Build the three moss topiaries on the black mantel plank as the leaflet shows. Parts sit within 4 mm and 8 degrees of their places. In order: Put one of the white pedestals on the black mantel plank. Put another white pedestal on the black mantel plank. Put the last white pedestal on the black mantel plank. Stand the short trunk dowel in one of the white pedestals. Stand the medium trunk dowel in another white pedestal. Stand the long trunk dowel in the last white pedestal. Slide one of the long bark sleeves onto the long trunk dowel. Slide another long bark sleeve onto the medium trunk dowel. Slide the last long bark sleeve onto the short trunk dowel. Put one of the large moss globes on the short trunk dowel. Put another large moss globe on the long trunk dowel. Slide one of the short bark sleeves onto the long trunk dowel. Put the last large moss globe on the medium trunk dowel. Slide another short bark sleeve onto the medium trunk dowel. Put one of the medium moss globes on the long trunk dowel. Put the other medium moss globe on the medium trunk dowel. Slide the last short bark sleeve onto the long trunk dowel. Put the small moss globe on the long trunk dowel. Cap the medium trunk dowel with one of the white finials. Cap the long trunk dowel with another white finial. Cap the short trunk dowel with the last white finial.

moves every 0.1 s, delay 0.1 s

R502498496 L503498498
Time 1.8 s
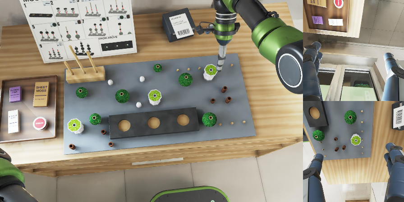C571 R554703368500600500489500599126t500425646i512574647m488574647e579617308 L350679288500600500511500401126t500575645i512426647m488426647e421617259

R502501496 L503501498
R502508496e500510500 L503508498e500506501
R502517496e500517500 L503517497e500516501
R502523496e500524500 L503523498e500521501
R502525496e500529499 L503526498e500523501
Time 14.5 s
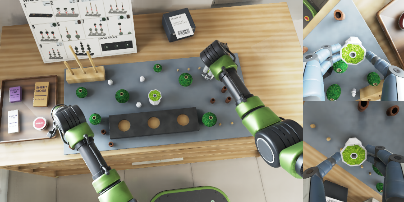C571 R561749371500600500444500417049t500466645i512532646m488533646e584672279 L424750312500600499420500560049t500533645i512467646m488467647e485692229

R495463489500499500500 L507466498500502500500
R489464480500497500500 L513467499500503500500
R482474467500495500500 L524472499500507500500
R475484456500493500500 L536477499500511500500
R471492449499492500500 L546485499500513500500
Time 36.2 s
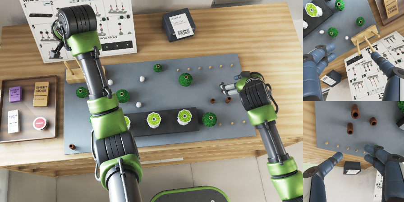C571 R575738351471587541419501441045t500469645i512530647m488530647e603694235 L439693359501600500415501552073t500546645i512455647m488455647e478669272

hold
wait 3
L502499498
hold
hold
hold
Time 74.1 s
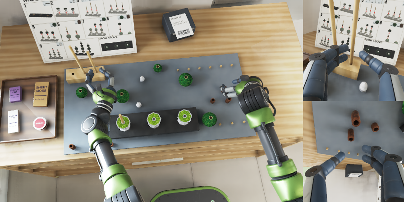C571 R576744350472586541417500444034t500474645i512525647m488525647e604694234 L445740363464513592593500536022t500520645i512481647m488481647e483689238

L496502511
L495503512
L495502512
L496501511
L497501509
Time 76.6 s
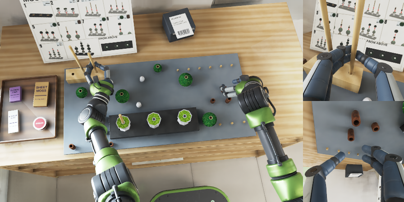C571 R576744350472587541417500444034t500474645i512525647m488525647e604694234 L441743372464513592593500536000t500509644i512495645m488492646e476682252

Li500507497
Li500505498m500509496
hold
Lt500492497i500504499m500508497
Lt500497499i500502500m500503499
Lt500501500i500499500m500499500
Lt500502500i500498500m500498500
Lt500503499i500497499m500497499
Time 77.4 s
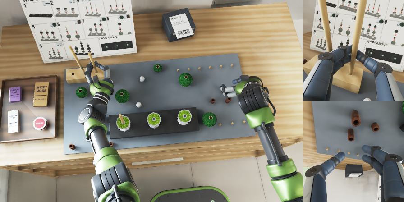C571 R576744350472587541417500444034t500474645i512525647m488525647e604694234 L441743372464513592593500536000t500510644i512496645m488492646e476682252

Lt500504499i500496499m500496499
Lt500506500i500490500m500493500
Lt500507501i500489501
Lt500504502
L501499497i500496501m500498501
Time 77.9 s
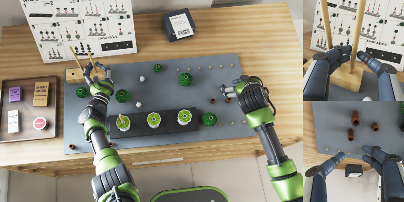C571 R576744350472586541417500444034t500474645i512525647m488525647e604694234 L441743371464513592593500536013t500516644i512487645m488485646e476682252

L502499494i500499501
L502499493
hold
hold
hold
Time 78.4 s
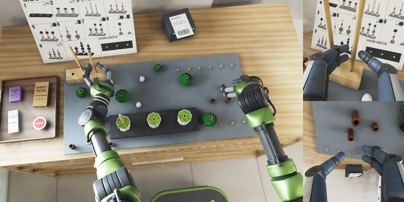C571 R576744350472586541417500444034t500474645i512525647m488525647e604694234 L441743370464514592593500536018t500518646i512483647m488483647e477684250

hold
L501499499t500495500i500504500m500505500
Lt500494500i500505500
Lt500494500i500505500m500506500
Lt500494500i500505500m500506500
Lt500494500i500505500m500506500
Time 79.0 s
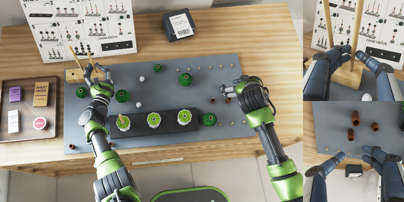C571 R576744350472586541417500444034t500474645i512525647m488525647e604694234 L441743370464513592593500536009t500513646i512487647m488487647e477684250

Lt500499499i500505500m500501499
Lt500496498i500502499m500504498
Lt500493496i500504498m500506497
Lt500490496i500505497m500507497
hold
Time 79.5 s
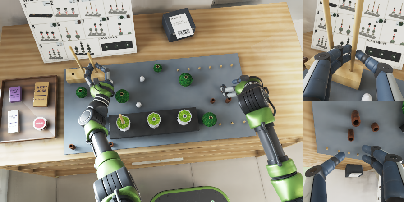C571 R576744350472587541417500444034t500474645i512525647m488525647e604694234 L441743370464513592593500536006t500512646i512489647m488488647e477684250

hold
L501494498t500492497m500507497
L501489498
L501482498
L501476498
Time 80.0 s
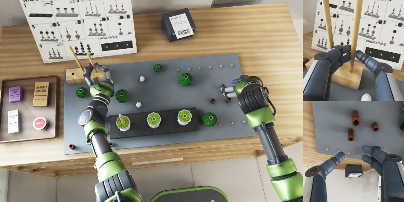C571 R576744350472587541417500444034t500474645i512525647m488525647e604694234 L441741370464514592593500536005t500511645i512489647m488488647e478685248

L502474497
L504471496
L512464491499502499500
L521457485498504499500
L528454480498506499500
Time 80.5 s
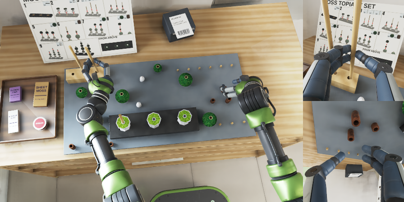C571 R576744350472587541417500444034t500474645i512525647m488525647e604694234 L445726367466516593594500534005t500511645i512489647m488489647e485690235

L534457477499508500500
L540468475499509500500
L546479474500511500500
L548490473500512500500
L549496473501512500500
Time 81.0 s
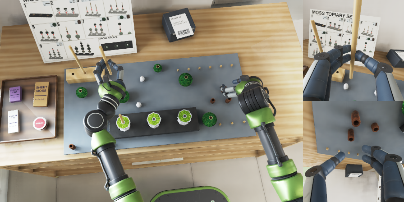C571 R577744350472586541417500444034t500474645i512525647m488525647e604694234 L464713356480518596598500520005t500511645i512489647m488489647e493694220

L550500473501512500500
L550501472501513500500
L550500472500513500500
L550500473500513500500
L552500473500513500500
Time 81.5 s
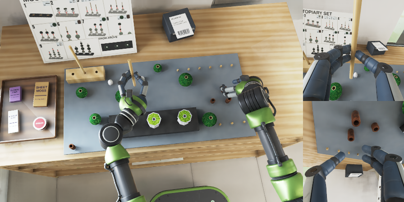C571 R577744350472586541417500444034t500474645i512525647m488525647e604694234 L485713345497518598600500503005t500511645i512489647m488489647e498694210

L552501473500513500500
L552501472500512500500
L550502472501512500500
L547503473501512499500
L542505475501511499500
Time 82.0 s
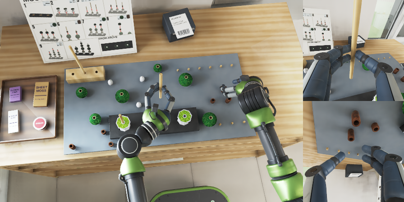C571 R577744350472586541417500444034t500474645i512525647m488525647e604694234 L511714332518517597598500482005t500511645i512489647m488489647e500693197

L535507478500509500500t500493497i500507497
L529510480500507500500
L525513481500505500500
L523515482500505500500
L520514484500504500500
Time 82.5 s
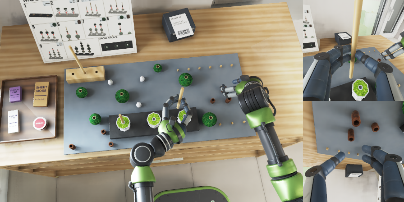C571 R577744350472586541417500444034t500474645i512525647m488525647e604694234 L525719323528517595596500472005t500511645i512489646m488489647e499692190

L517511486500504500500
L513507490
L509505493500502500500
L505503495
L502501497
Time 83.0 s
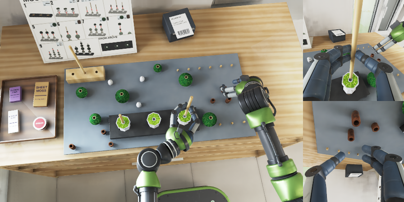C571 R577744350472586541417500444034t500474645i512525647m488525647e604694234 L531722319531517593595500468005t500511645i512489646m488489647e498692189

hold
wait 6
L499499500
L498499500498500501500
L497500500498500502500
L498501499
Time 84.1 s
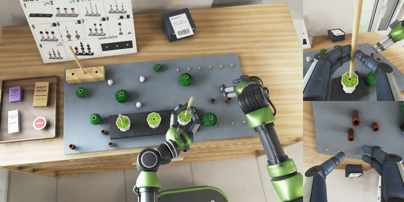C571 R577744350472586541417500444034t500474645i512525647m488525647e604694234 L531723319532518593595500468005t500511645i512489646m488489647e498692189

L499502499
L500503499
L500503499
L500503499
L500503499
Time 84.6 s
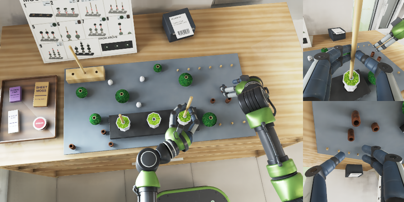C571 R577744350472586541417500444034t500474645i512525647m488525647e604694234 L530724319531520593595501468005t500511645i512489646m488489647e498692189

L500503499
L500503499
L500504499
L500505499
L500506499
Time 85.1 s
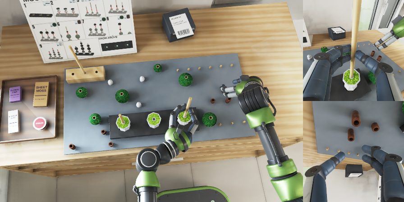C571 R577744350472586541417500444034t500474645i512525647m488525647e604694234 L530726319531519593595501468005t500511645i512489646m488489647e498692189

L500506499
L500506500
L500507499
L500507499
L501507499
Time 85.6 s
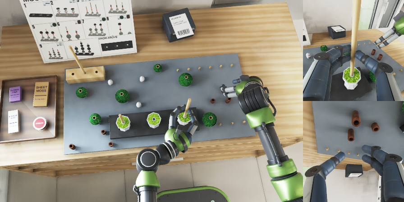C571 R577744350472586541417500444034t500474645i512525647m488525647e604694234 L530729319531519593595501468005t500511645i512489646m488489647e498692190

L501506499
L501507499
L500507499
L500507499
L500506499
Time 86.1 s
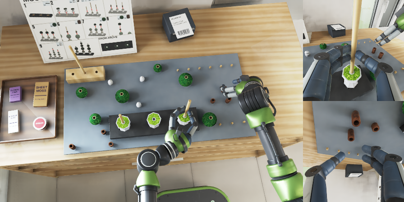C571 R577744350472586541417500444034t500474645i512525647m488525647e604694234 L530732319531519593595501468005t500511645i512489646m488489647e498692191

L500506499
L499506500
L499505500
L500503500
L500502499
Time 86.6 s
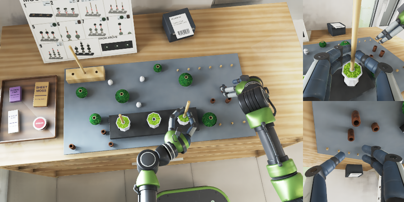C571 R577744350472586541417500444034t500474645i512525647m488525647e604694234 L530735319531519593595501468005t500511645i512489646m488489647e498693192

L500502499
L500502499
L500502499
L500502499
L500502499
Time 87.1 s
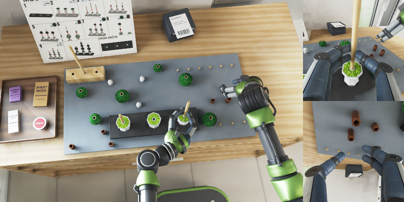C571 R577744350472586541417500444034t500474645i512525647m488525647e604694234 L530736319531519593595501468005t500511645i512489646m488489647e498693193

L500502499
L500499499
L500499499
hold
hold
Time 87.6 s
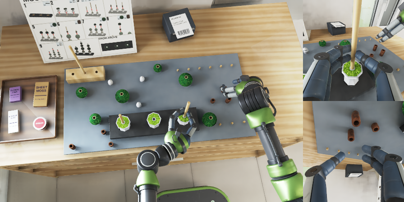C571 R577744350472586541417500444034t500474645i512525647m488525647e603694234 L530737319531519593595501468005t500511645i512489646m488489646e498693193

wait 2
Lt500493498m500506498
Lt500497499i500503499m500503499
Lt500501500i500499500m500499500
Lt500501500i500498500m500498500
Lt500503500i500497500m500497500
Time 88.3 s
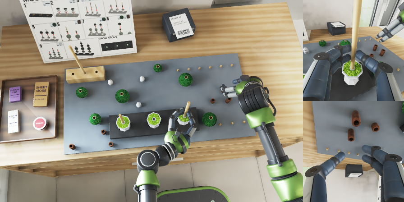C571 R577744350472586541417500444034t500474645i512525647m488525647e604694234 L530737319531520593595501468007t500512646i512488646m488488647e498693193

Lt500504500i500496500m500496500
Lt500510500i500492500m500492500
Li500492500m500492500
hold
hold
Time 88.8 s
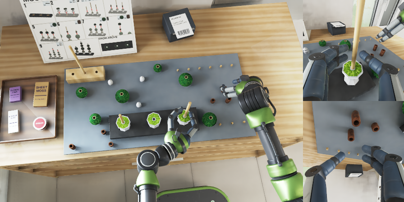C571 R577744350472586541417500444034t500474645i512525647m488525647e604694234 L530737319531520593595501468026t500522646i512479646m488479647e498693193

hold
L500498496
L499497492
L496495487
L494494483
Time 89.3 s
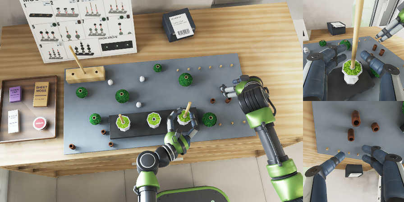C571 R577744350472586541417500444034t500474645i512525647m488525647e604694234 L530736317531520593595501468028t500523646i512478646m488478647e498692192

L488488482500499500500
L481481484500497499500
L473472489501494499500
L467465495501492499500
L463460501502491499500
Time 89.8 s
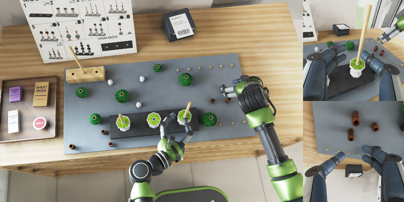C571 R577744350472586541417500444034t500474645i512525647m488525647e604694234 L521728311527519594596500472028t500523646i512478646m488478647e501690183

L460459505502490500500
L458465509502489500500
L454474513501489500500
L451484518501489499500
L450492523501488500500
